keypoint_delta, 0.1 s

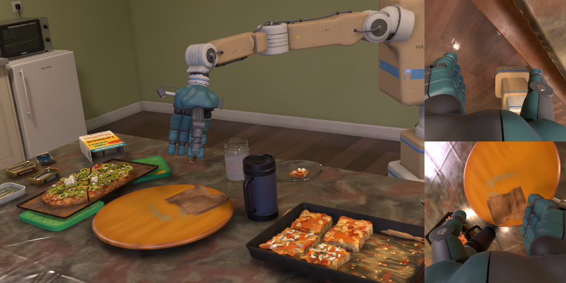R -111 528 1576, -20 90 -38, -24 34 91, 139, tips 0 -84 180, 43 81 183, 14 81 183, -14 81 183, -43 81 183. L 1079 634 1456, 0 100 2, -99 0 -13, 156, tips 0 97 180, 43 -93 183, 14 -93 183, -14 -93 183, -43 -93 183. Camera 728, -3 31 95, 100 9 0

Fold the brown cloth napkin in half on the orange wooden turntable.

R512489489525512505478492506t500500500i500500500m500500500r500500500l500500500 L500500500
